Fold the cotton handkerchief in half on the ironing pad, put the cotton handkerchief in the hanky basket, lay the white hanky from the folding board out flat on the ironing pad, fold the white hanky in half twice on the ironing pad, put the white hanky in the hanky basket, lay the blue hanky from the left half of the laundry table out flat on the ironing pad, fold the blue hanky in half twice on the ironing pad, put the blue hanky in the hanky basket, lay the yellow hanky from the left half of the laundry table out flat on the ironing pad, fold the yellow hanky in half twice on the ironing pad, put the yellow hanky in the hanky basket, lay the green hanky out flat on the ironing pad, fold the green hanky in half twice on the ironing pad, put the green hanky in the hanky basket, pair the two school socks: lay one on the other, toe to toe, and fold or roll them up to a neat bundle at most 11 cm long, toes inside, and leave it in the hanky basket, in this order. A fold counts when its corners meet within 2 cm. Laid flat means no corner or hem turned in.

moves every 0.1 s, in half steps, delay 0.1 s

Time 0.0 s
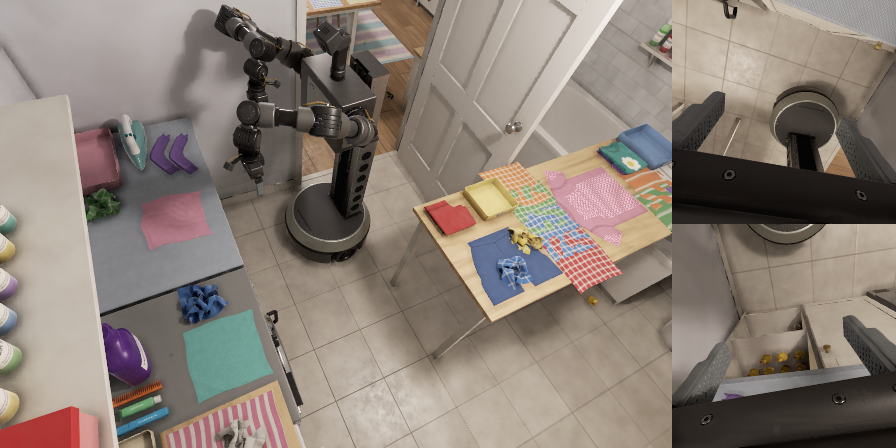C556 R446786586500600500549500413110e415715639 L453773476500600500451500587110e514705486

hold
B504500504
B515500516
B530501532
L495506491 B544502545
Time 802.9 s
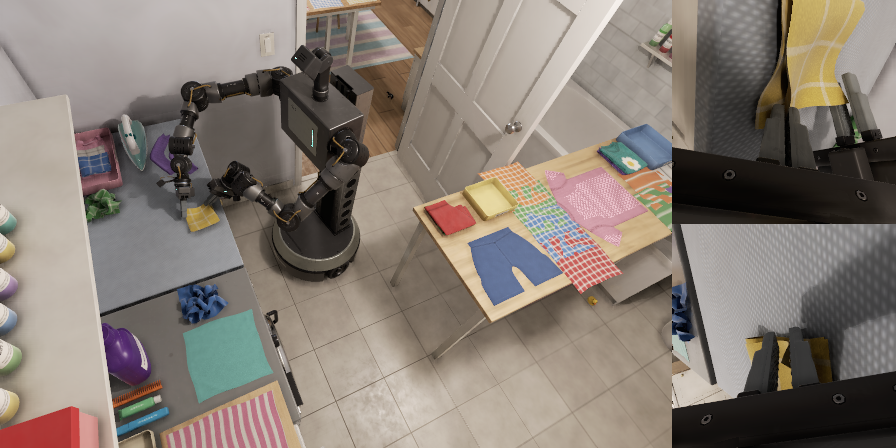C556 R373842480504570428460567563012e378772589 L393843499433566465442425469002e486831479

R468500493
R464498491
R472496491
R485496496
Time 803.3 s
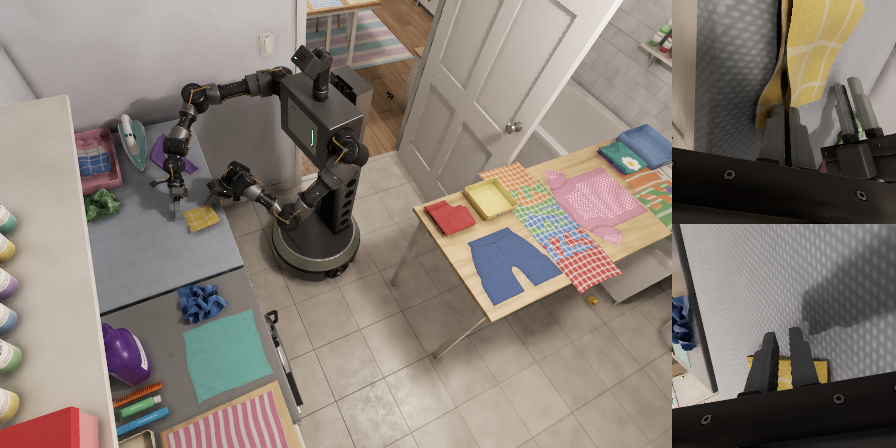C556 R366842479504570428460567562012e379772587 L393843499433566465442425469002e486831479

hold
hold
hold
R493490512501506498500 L497494498500500500514
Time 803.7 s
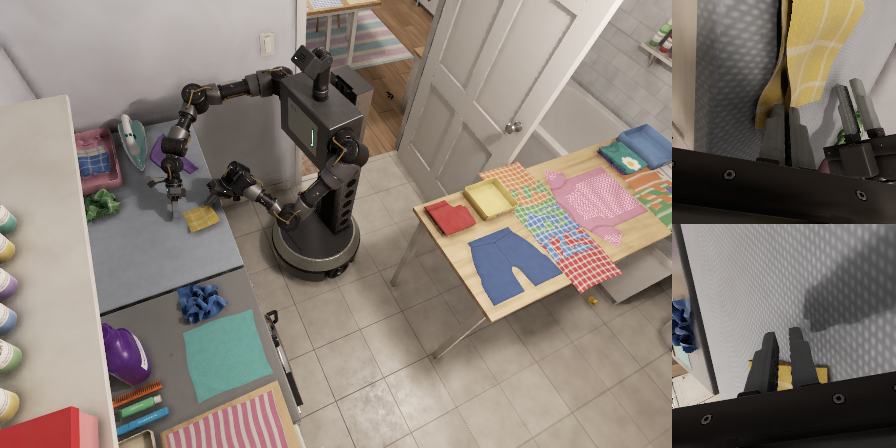C556 R365841479504570428460567563012e380772586 L393843499433566465442425469002e486831479

R485480526502510497504 L495490496500500500510
R481472536501512496500 L495492506
R481472536502512494500 L500498517
R481472536504512495500 L500500523e487496518
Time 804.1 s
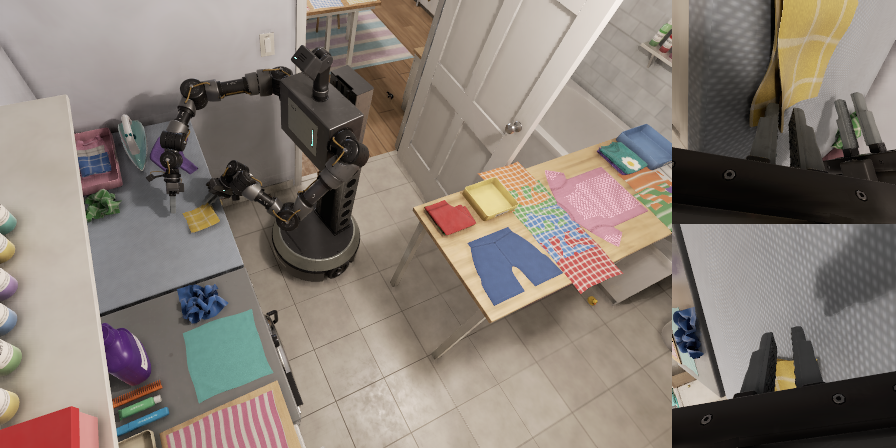C556 R362837484501570429466567566016e378770591 L392842499433566465442425469012e485830480

R480472533504512495504 L501500526e484496521
R480472533504512495500 L501496528e485498526
R482474534502512494500 L501494528e487502528
R491478538503512492500 L503482512502498507500e491500516
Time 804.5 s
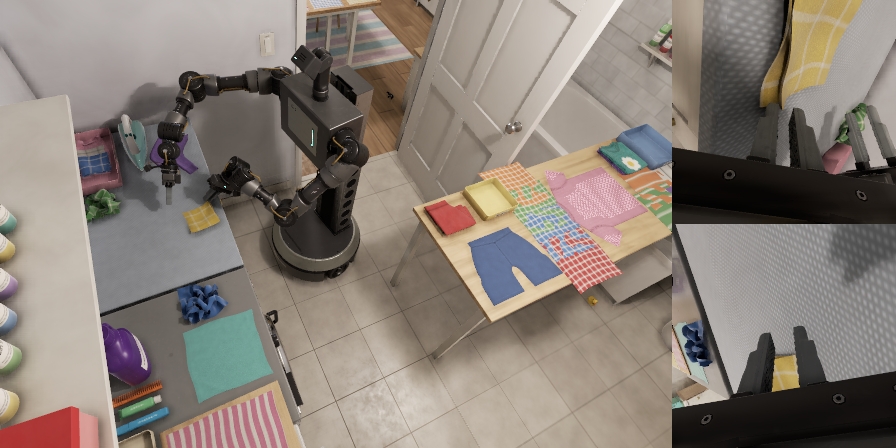C556 R358831491497572430474567570020e376766597 L393841505433566465442425469012e482830484

R500486543506516492504 L504470495506494512504e497500500
R505486554507522490500 L504456478510490520500e504498481
R508482566508526486500 L506450469512488524500e511494468
R511480576509530484500e495472556 L509450459515488524500e519498459
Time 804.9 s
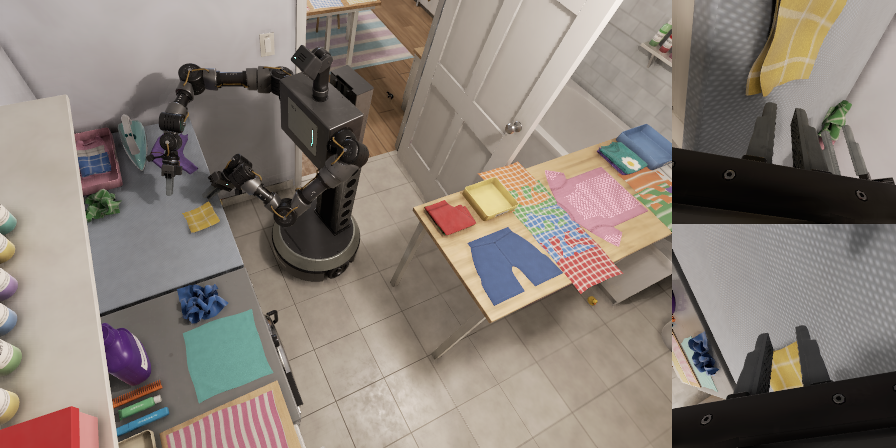C556 R358828503492575435491565576024e374762609 L393833502427559465454420461016e482829483

R512480577509530484507 L513454450518488523505e527498455
R517484573508530486500 L516460442519490522500e531500453
R525490566505532486504 L517462440517490520500e533498450
R544502548499530492500 L517464440518490519500e533496450
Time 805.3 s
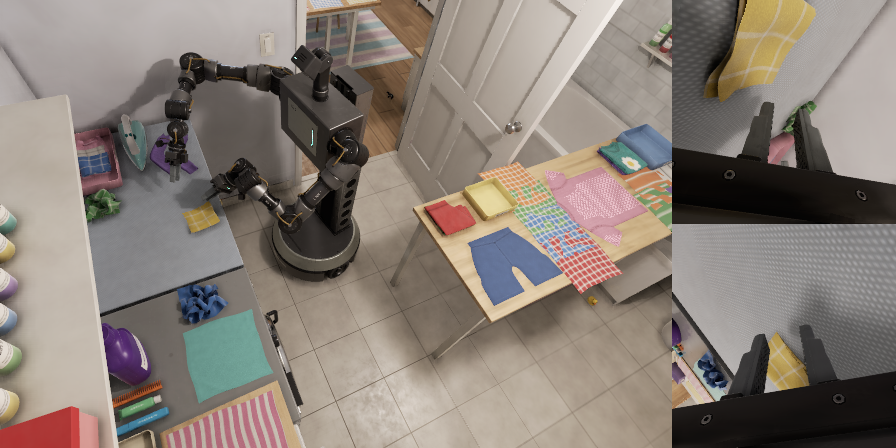C556 R361824517487579440512561578035e374757618 L396825493422553466468420450021e486830476

R558512529494526498500 L516464442517490518500e534494448
R564518515492522501500 L515466444517492518500e533488447
R558516509492520501505 L513470450514492515505e527488448
R544512505493516502500 L512478461510494513500e523488460
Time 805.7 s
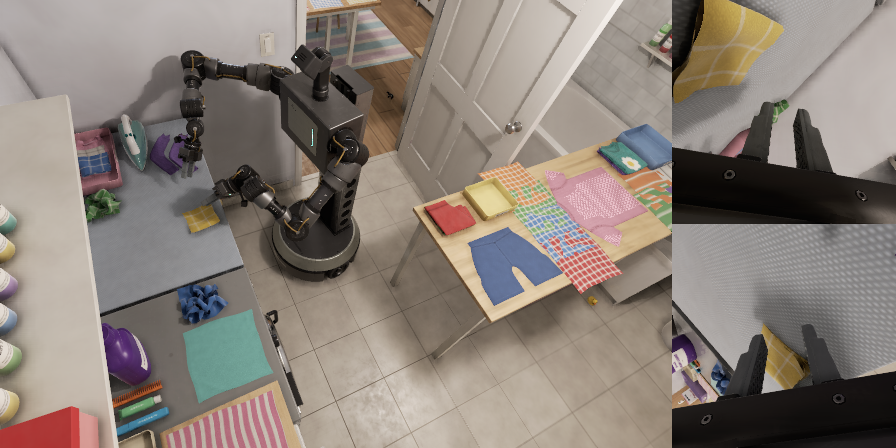C556 R373827522477577440527564572040e374758623 L399818481418547467481424438021e493828466

R529508504494510501500 L508486476507496508500
R516506502497504500500 L504492488504498505500
hold
hold
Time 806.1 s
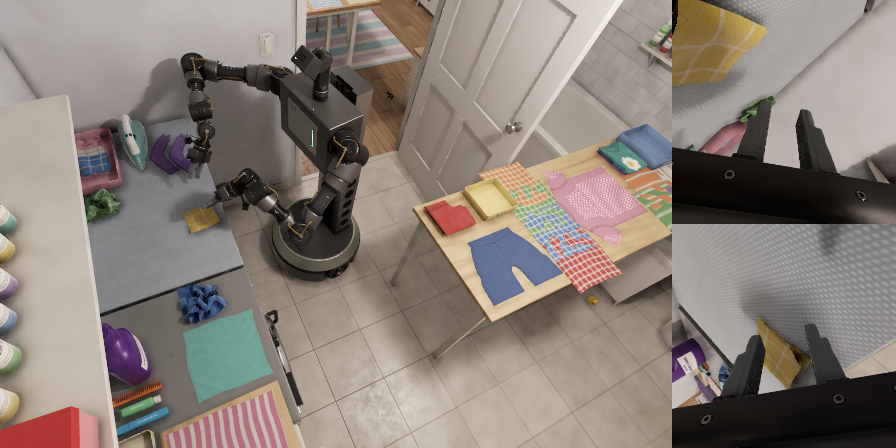C556 R378828523473574439531567568040e374760621 L400816477416544467487425435026e497826459

R500500500
hold
hold
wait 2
Le485484496
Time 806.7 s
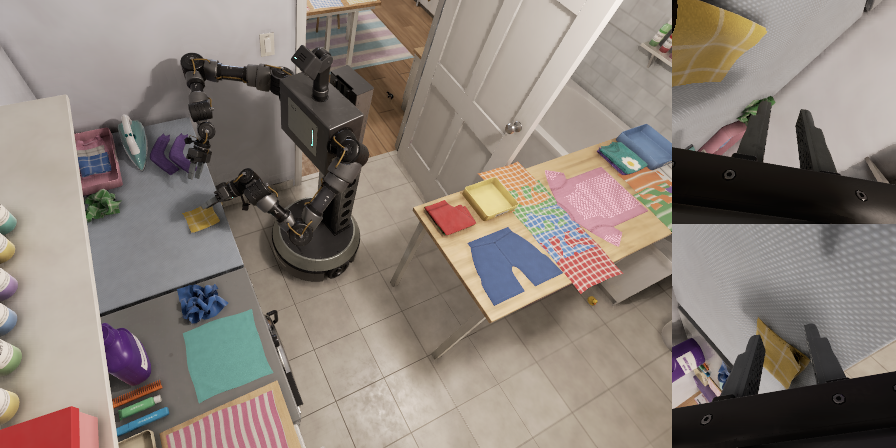C556 R378828523473574439531567568040e374760621 L400816477416544467487426435026e497826459

Le477468488
Le476456479
Le479450474
Le481440468
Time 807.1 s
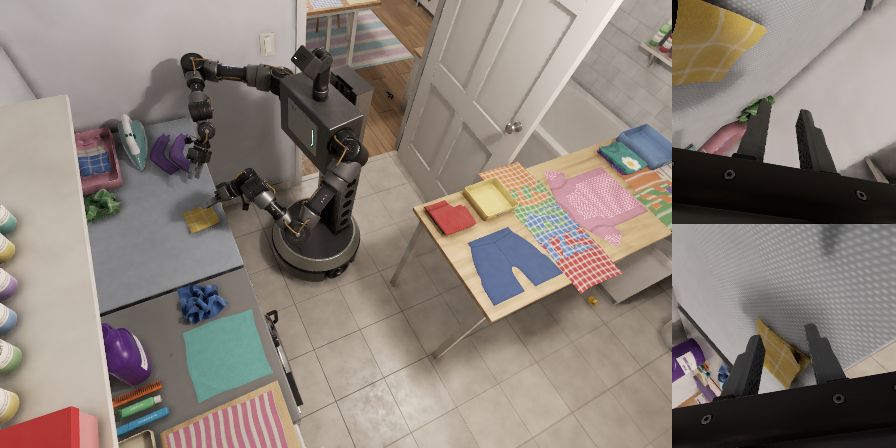C556 R378828523473574439531567568040e374760621 L400816477416543467487425435026e494820456

Le482430464
L498500499e483420460
Le485412461
Le485406464
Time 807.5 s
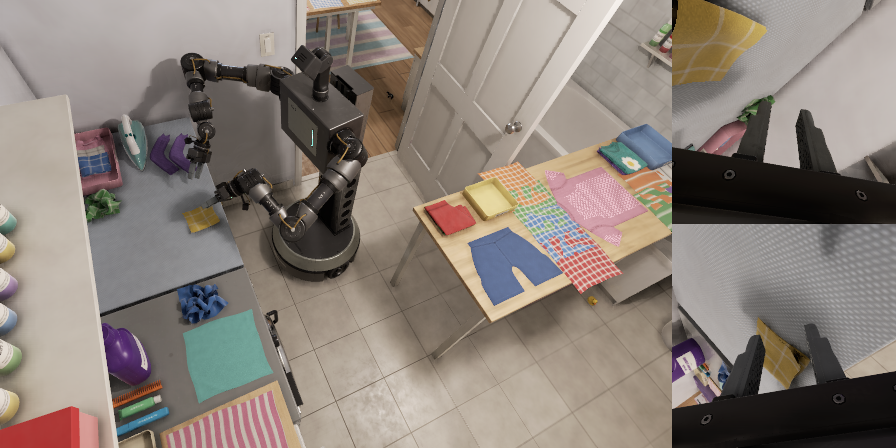C556 R378828523473574439531567568040e374760621 L400816477416543467487425435026e489802447

Le484402471
Le484400478
Le482398487
Le480398493
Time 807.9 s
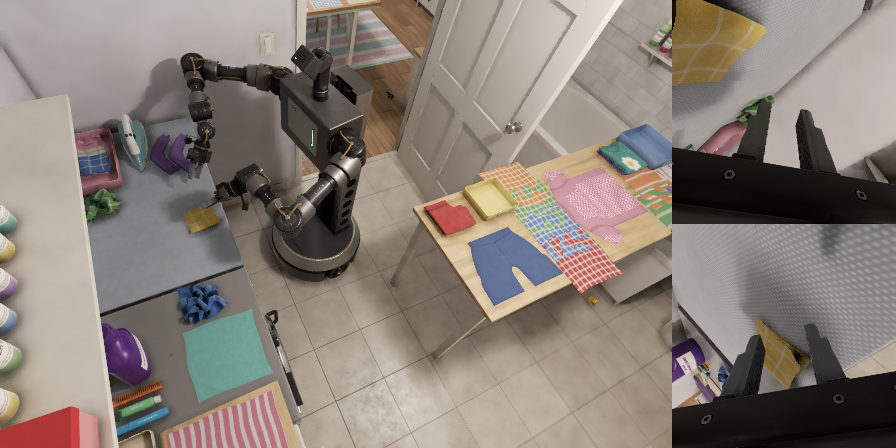C556 R378828523473574439531567568040e374760621 L400816477416543467487425435026e487786443

Le479396502
Le478392513
Le480396523
Le477402530
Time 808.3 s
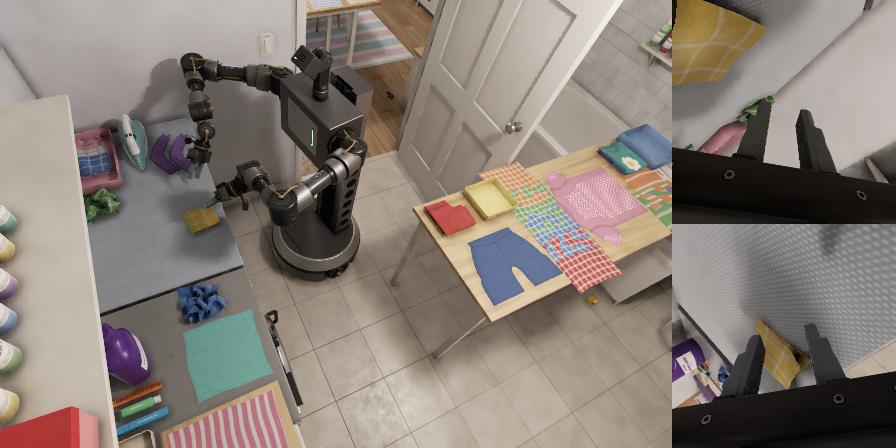C556 R378828523473574439531567568040e374760621 L400816477416543467487425435026e483765443

Le477402540
Le478424539
hold
hold
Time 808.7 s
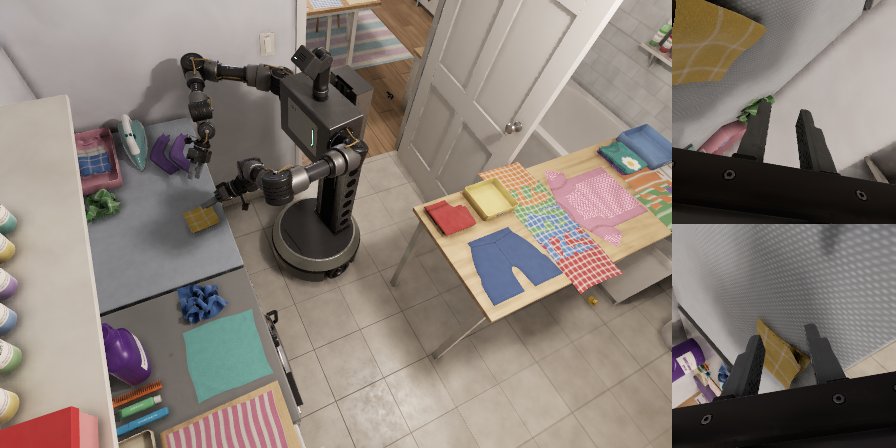C556 R378828523473574439531567568040e374760621 L400816477416543467487425435026e478747450

hold
R504500495 L502502494505494496500
R507502490503500500500 L500502490513488492500
R512504484503498500500 L498504489518482489500
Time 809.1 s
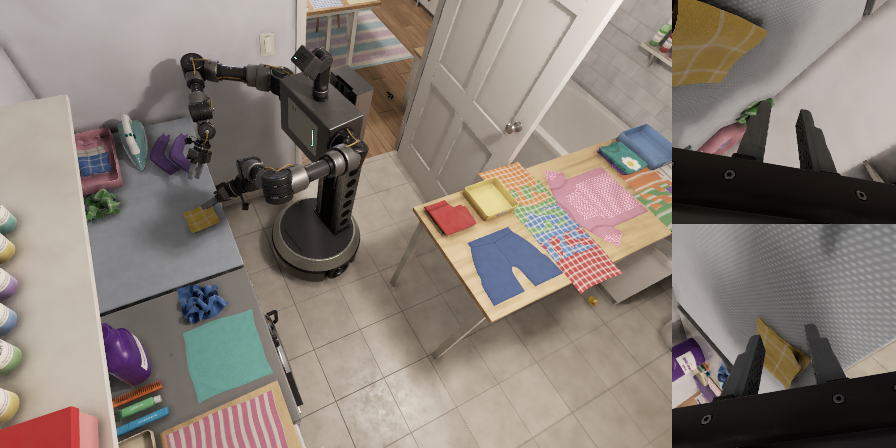C556 R378828522473574439531567568040e374760621 L400816476418546466488427432026e478746451

R514504478504496498495 L498506486522476487500
R515504476504496498500 L499506484524474485500
R515504476504496498500 L501504486525474486504
R517504478504496498500 L500504487525474486500
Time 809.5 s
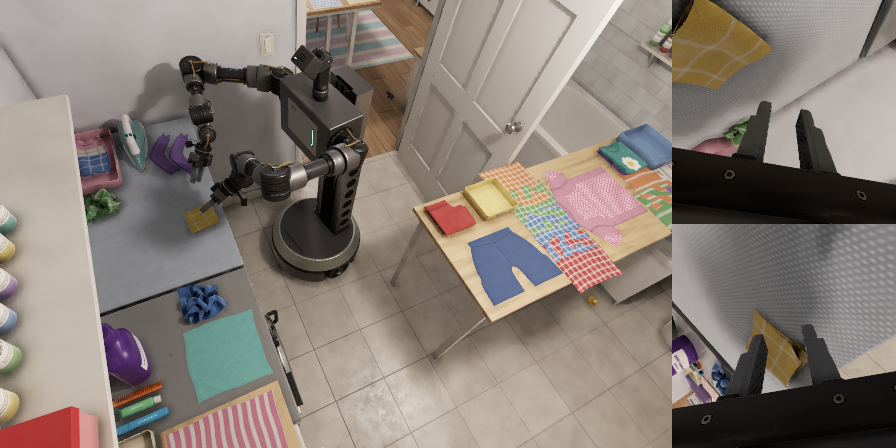C556 R381829518475576441530564570035e374760615 L400817473429559462493440420026e476744453

R517504478504496498497 L500506487525474486500
R515504476503496500500 L500506487524474485500
R515504476503494500500 L500506487524474485500e494490511
R514504478504494498500 L500506487525474486500e495482514
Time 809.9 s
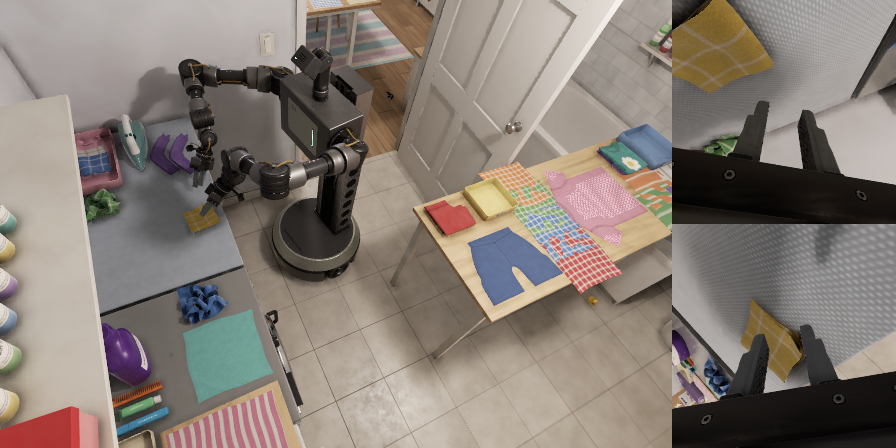C556 R384830513478578442528562573032e374759609 L400818471443572461504455411030e475744455

R516504479504496498496 L500504490525474486504e495480514
R516504479506496499500 L500506490525474486500e493490512
R517506478 L500508490525474486500
R515506476503496500500 L498512489526474485500
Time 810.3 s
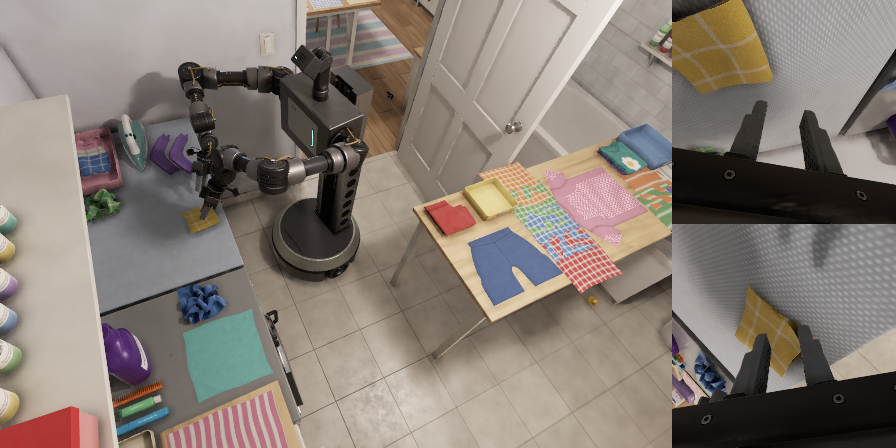C556 R387831509480580444526560576028e375759603 L399820468458584466518471406034e474741457

R515508476503496500500 L496516492526474485500
R511510478504498498500 L496520495524474485500e485508516
R513510480504498498500 L498518496524476485500e483500522
R513510480 L499518494525476486500e482496524
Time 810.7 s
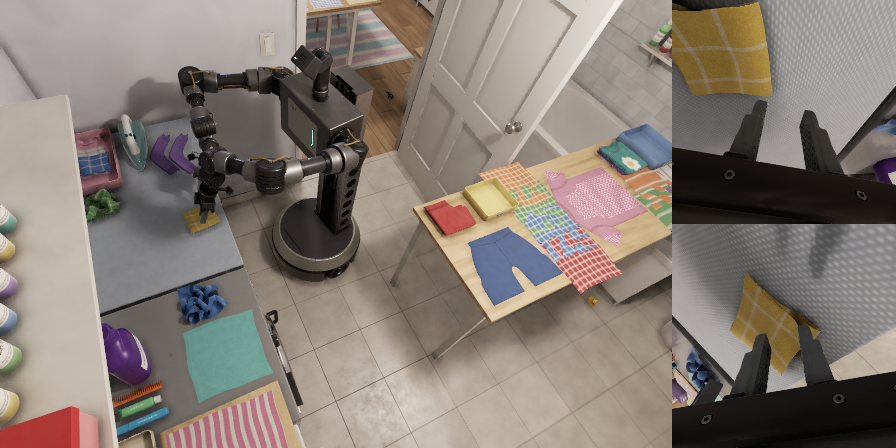C556 R390833504482582445525558578028e376760596 L399823467473593476533485407034e472743460

R516512479501496498500 L496518495525474486500e481506526
R512510481 L496514495521476488500e480514523
R510508483502498501495 L497514498520480490504e480520520
R508506486502498501500 L497512498516484492500
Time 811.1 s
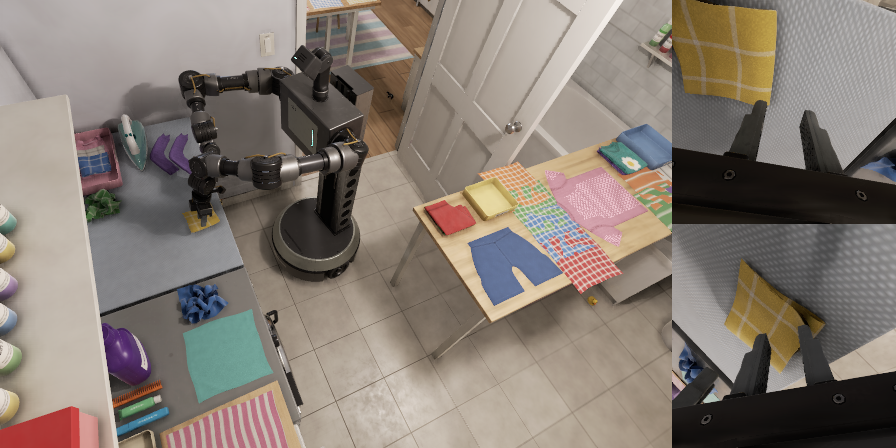C556 R393835500484583446524556579028e378761592 L398827466485598488548497412034e468744465

R507504490502498501495 L498508499510490493500
R504508495500500500500 L501502498505494496500
R502512501 L500500500
R502520501e501504498
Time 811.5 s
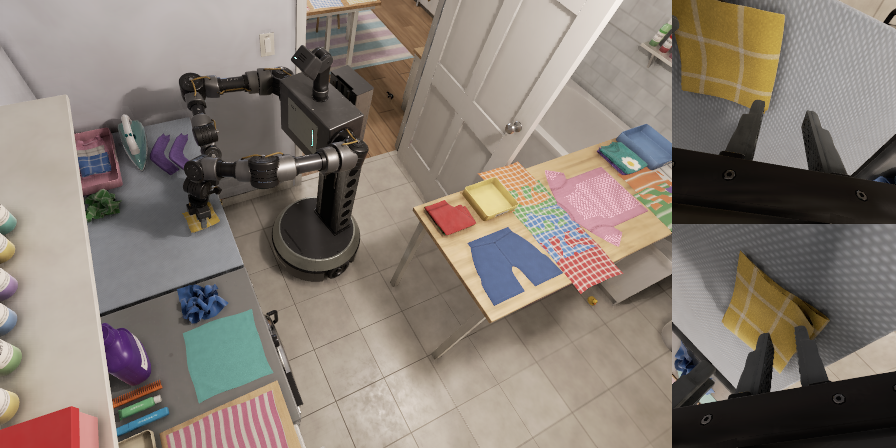C556 R394837498484583446523556580022e378761589 L398828465490599494554501416038e465747468

R504522501e501506496
R504522501e500514497
R503520502
R502516504
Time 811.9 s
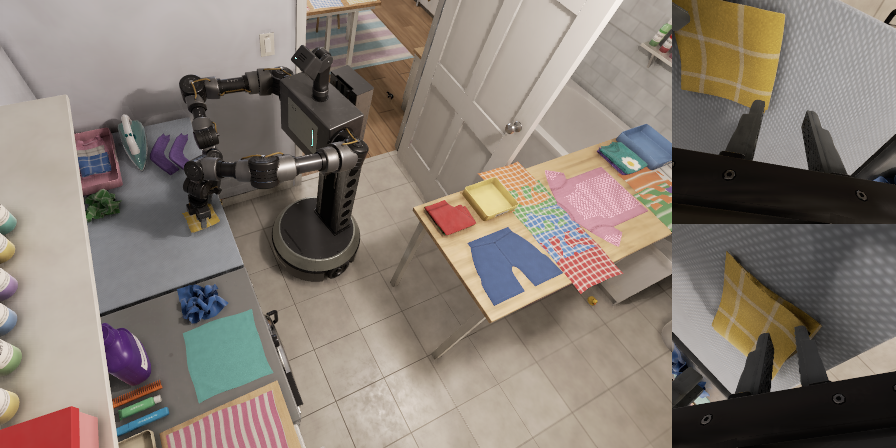C556 R394842498484583446523556580022e379764588 L398828465490599494554501416038e465747467

R500510503
hold
hold
hold
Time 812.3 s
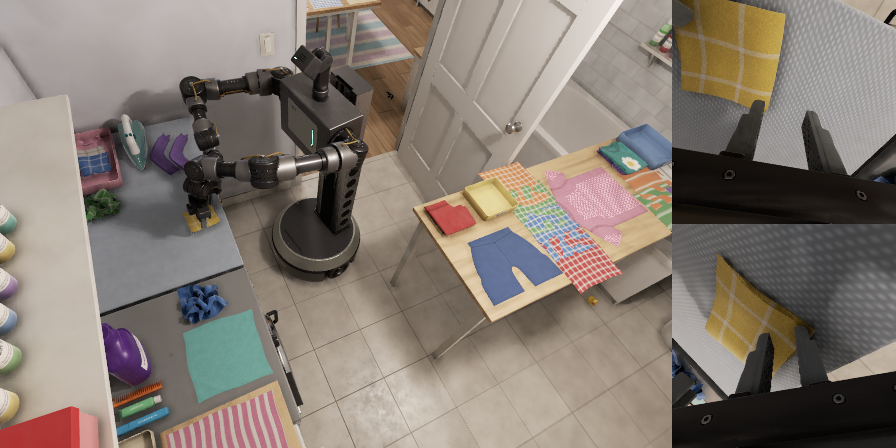C556 R394843499484583446523556579022e378766588 L398828465489599494554501416038e465747467

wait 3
R500488503 L498506506
R504476505500500500503 L496512512
R510468510497506500500 L493516520
R518468516496512502511 L489518524
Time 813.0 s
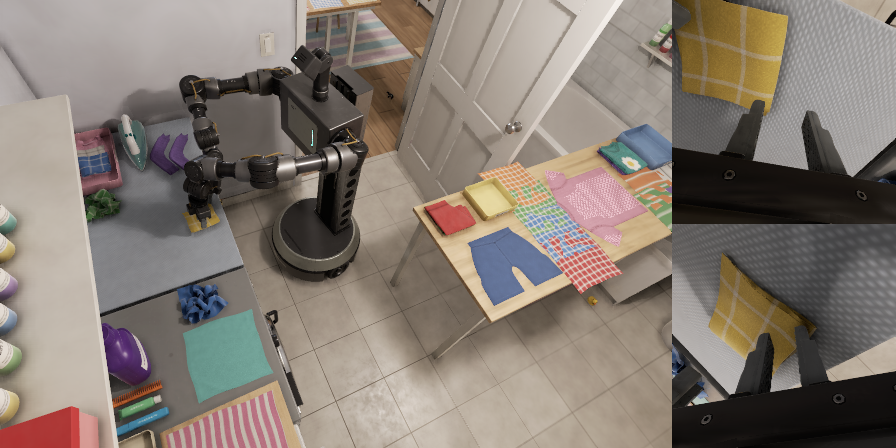C556 R395841499484583446523556579022e378764589 L397829466489599494554501416038e465748468

R530476523496518502500 L487520528
R539486525493522502507 L486518529
R546494519493522502500 L485516526
R547500511496520502500 L485516526
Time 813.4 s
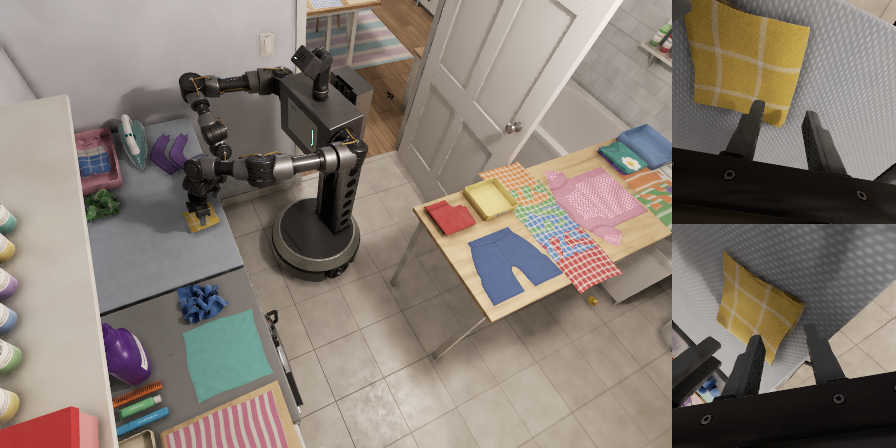C556 R400836504477580445532559574040e379760587 L395833472490599494554501416038e462751472

R545504504499518502500 L488518526
R540508500499516502507 L489514524
R531508498500510500500 L490510517
R521504498500506500500 L493506512
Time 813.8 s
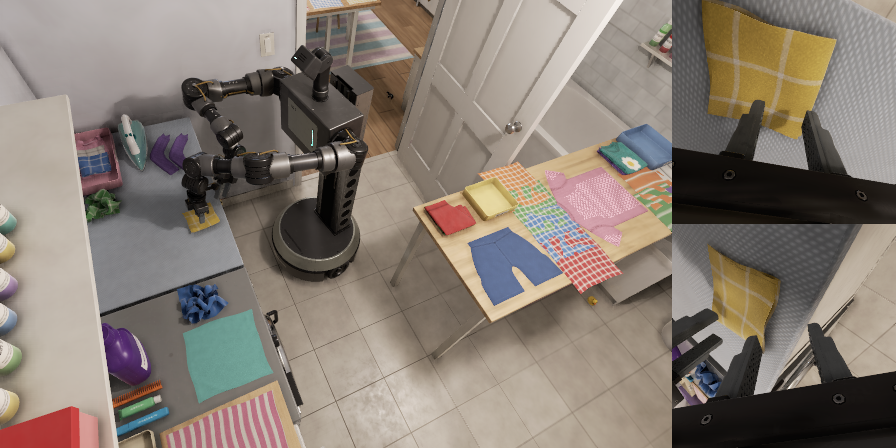C556 R410837505468579447541562567047e386758573 L392837478490599494554501416038e459754478

R510502500500504500500 L497504508
hold
hold
hold
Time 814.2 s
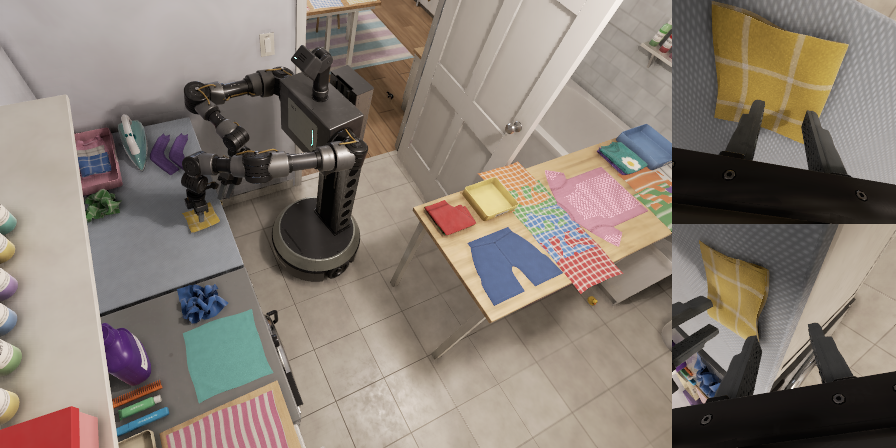C556 R412837505467579448542562566047e387758570 L391838479490599494554501416038e458755479

R503502500e506486492 L498504503
R506504499e510482487 L497510508
R511504498499498502500e511486486 L496516509
R514506498499496502500e510490487 L494518511
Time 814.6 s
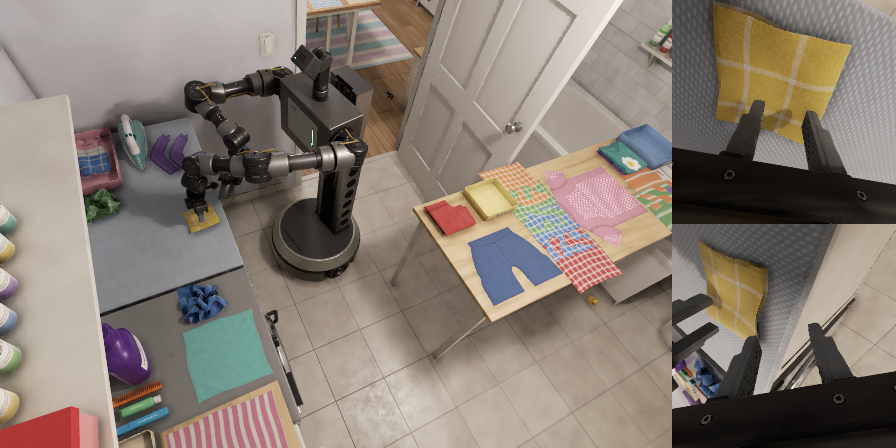C556 R412838504467579448542562566047e388756569 L391839479490599494554501416038e458755480

R512506497499496502500e507496490 L493520512
R511508498497498500500e505500494 L495522514
R513508500497498500500e506508489 L496522509
R511506498 L498520506
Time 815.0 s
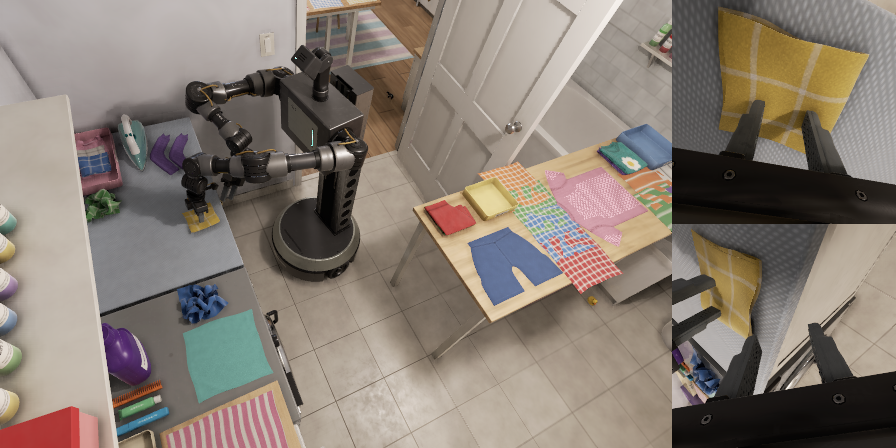C556 R415839504468578446540563566047e390755567 L390843482490599494554501416038e457759482

R508504499499498502500 L499516502
R506502499 L500510500
L500504500
hold
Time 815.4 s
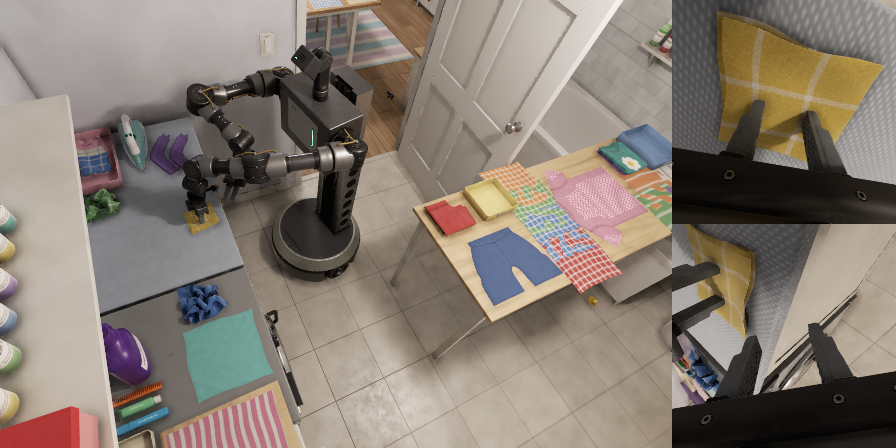C556 R417840504467577445539564566047e391756565 L389846483490599494554501416038e456761484

hold
R500502500 L503502502
R502502501 L509502504501500498500
R504502501 L516502509502500497500
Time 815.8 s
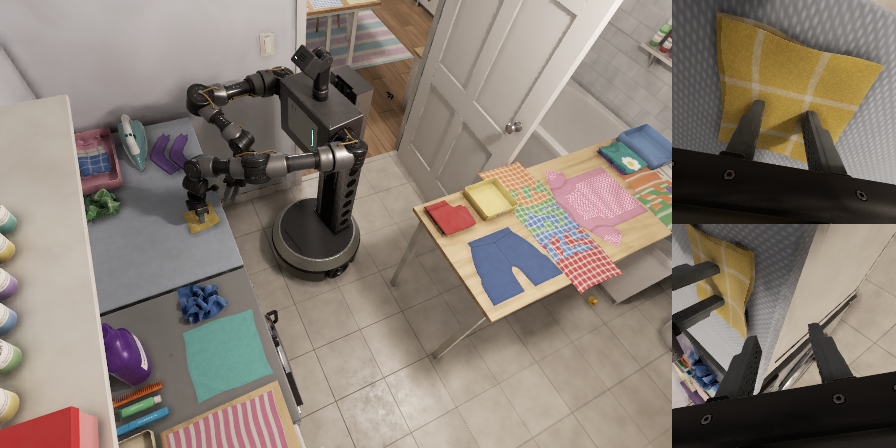C556 R417840504467577445539564566047e391756565 L390846483490599494554501416038e456761483

R507502500 L519502512502500497500
R507504500 L520502513502500497500
R507504500499500502500 L520502513502500494500
R506504502 L520504513502500494500
